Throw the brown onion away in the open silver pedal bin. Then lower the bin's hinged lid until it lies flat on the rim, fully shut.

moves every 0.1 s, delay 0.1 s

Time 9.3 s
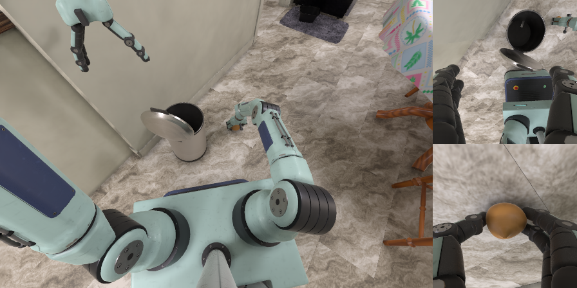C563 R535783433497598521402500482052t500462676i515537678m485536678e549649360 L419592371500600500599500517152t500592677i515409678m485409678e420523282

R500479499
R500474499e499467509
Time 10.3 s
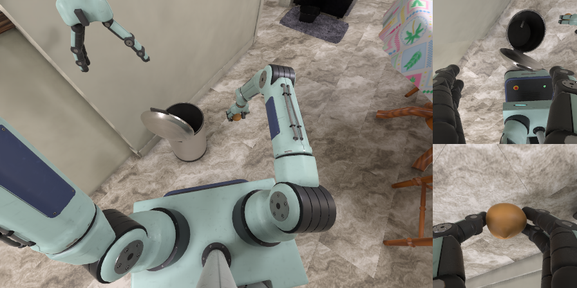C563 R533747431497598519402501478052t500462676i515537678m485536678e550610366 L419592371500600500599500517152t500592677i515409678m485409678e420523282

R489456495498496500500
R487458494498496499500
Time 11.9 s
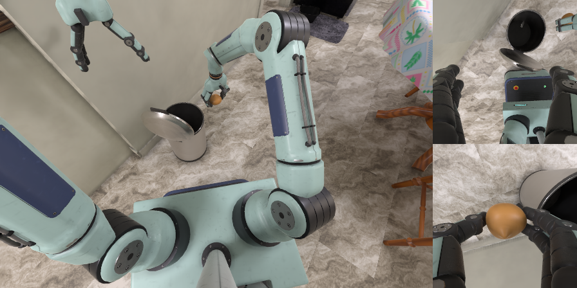C563 R496687414499600507413503450052t500462676i515537678m485536678e535563351 L419592371500600500599500517152t500592677i515409678m485409678e421523282

R458491483498494500500e477500494
R458495483498495499500
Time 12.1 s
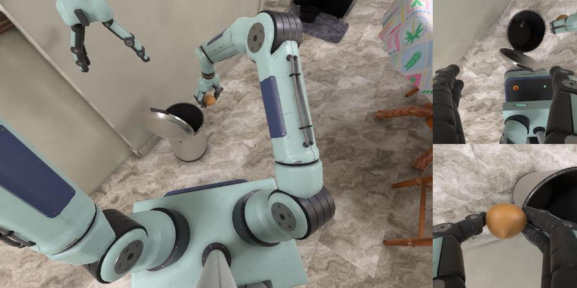C563 R487684411499600505416501446052t500462676i515537678m485536678e531563350 L419592371500600500599500517152t500592677i515409678m485409678e421523282

R459501483498495499500
R460507483498495500500
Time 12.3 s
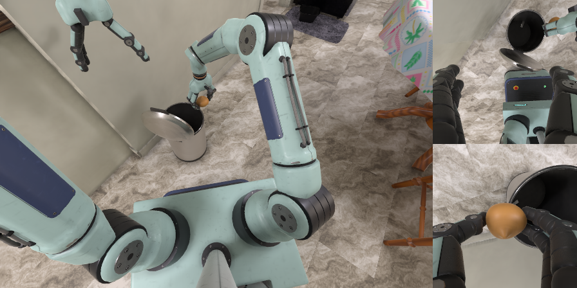C563 R478683407500600503418502443052t500462676i515537678m485536678e526563348 L419591371500600500599500517152t500592677i515409678m485409678e421523282

R460512483498495500500
R461515483499495500500
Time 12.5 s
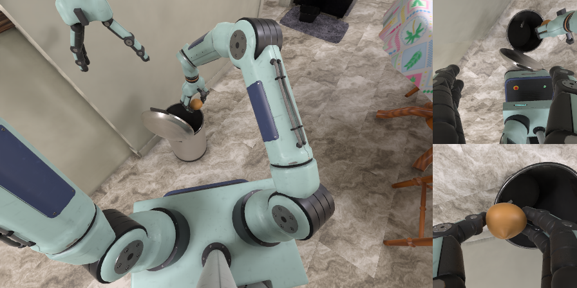C563 R470685404500600502420501440052t500462676i515537678m485536678e520565348 L419591371500600500599500517152t500592677i515409678m485409678e420523282

R463521484499496500500
R466526485499497500500
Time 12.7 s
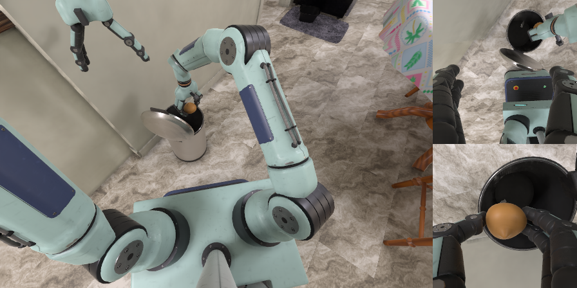C563 R464688401500600501422501438052t500462676i515537678m485536678e515568348 L419591371500600500599500517152t500592677i515409678m485409678e421523282

R475534489
R485539493
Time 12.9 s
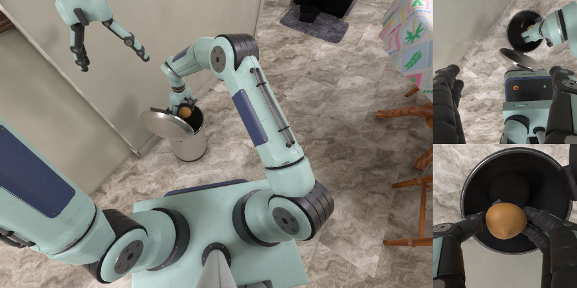C563 R456693398500600500423500436052t500462676i515537678m485536678e509573348 L419591371500600500599500517152t500592677i515409678m485409678e421523282

R493540497
R495536498
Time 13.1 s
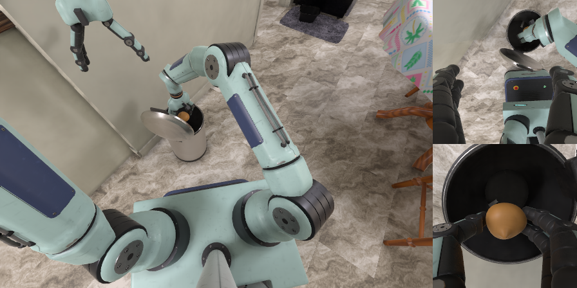C563 R452704396501600500423500436052t500462676i515537678m485536678e505579349 L419591371500600500599500517152t500592677i515409678m485409678e421523282

R497530499
R499526499
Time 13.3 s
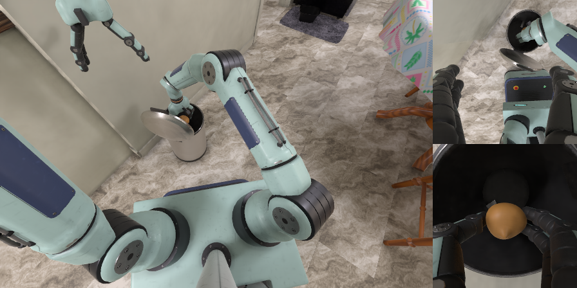C563 R451711396500600500423500436052t500462676i515537678m485536678e503585350 L419591371500600500599500517152t500592677i515409678m485409678e421523282

R500521500
R500517501
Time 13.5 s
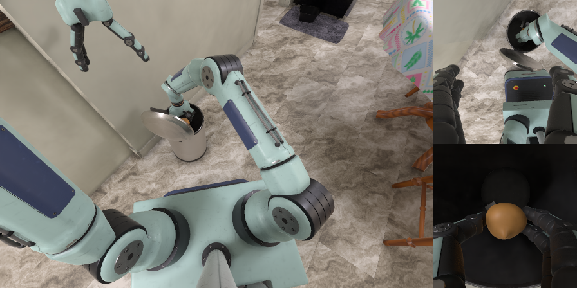C563 R451716396500600500423500436052t500462676i515537678m485536678e502589351 L419591371500600500599500517152t500592677i515409678m485409678e421523282

R500512501
R500508500
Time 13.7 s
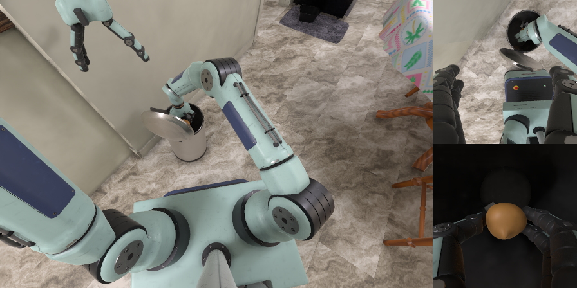C563 R451720396500600500423500436052t500462676i515537678m485536678e502592351 L419591371500600500599500517152t500592677i515409678m485409678e421523282

hold
hold
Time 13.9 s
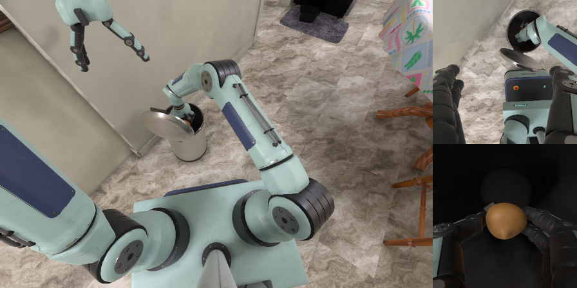C563 R451721396500600500423500436052t500462676i515537678m485536678e501593351 L419591371500600500599500517152t500592677i515409678m485409678e421523282

hold
R500500500t500510498i500491498m500492498
Rt500500501i500499500m500499500
Rt500499500i500501500m500501500
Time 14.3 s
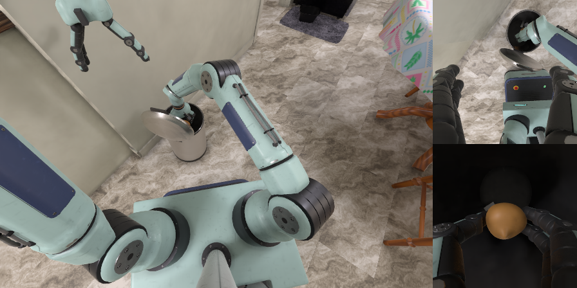C563 R451721396500600500423500436052t500462676i515537678m485536678e501593351 L419591371500600500599500517152t500592677i515409678m485409678e421523282

hold
Rt500500499i500501500m500501500
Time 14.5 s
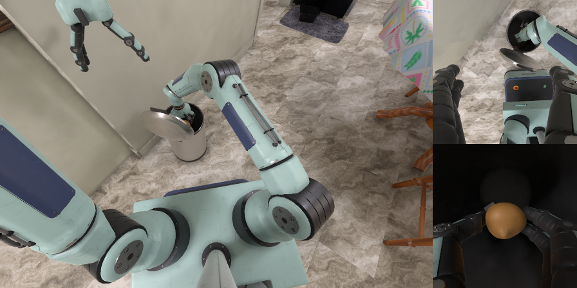C563 R451722396500600500423500436055t500460677i515538678m485537678e501594351 L419591371500600500599500517152t500592677i515409678m485409678e421523282

Rt500500499i500501500m500501500
Rt500496500i500505500m500505500
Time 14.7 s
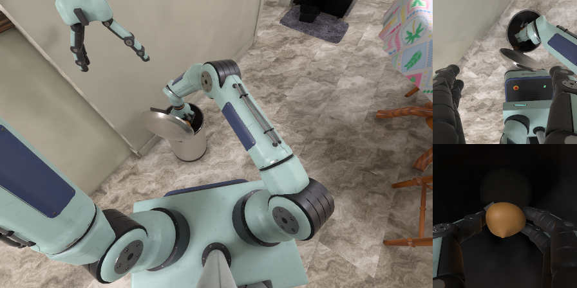C563 R451721396500600500423500436057t500459677i515539678m485538678e501594351 L419591371500600500599500517152t500592677i515409678m485409678e421523282

Rt500492500i500508500m500509500
Rt500489501i500510500m500512500
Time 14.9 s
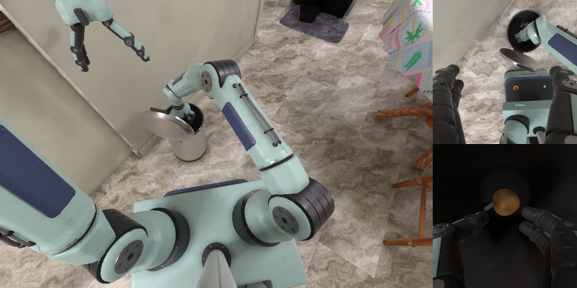C563 R451721396500600500423500436058t500459676i515540678m485539678e501593351 L419591371500600500599500517152t500592677i515409678m485409678e421523282

Rt500492500i500508500
hold
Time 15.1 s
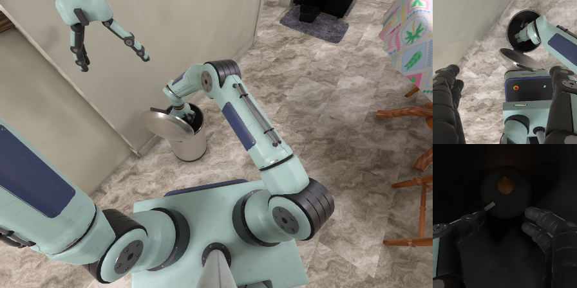C563 R451721396500600500423500436070t500453676i515546678m485545678e501593351 L419591371500600500599500517152t500592677i515409678m485409678e421523282

hold
hold
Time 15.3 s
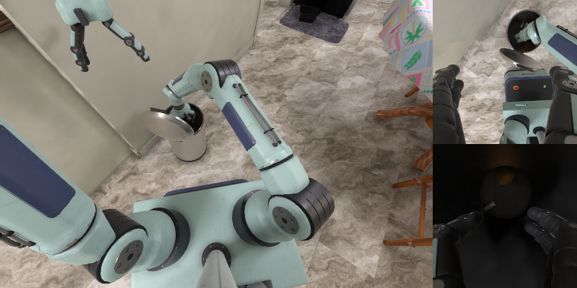C563 R451721396500600500423500436078t500449677i515550678m485550678e501593351 L419591371500600500599500517152t500592677i515409678m485409678e421523282

hold
R500496500
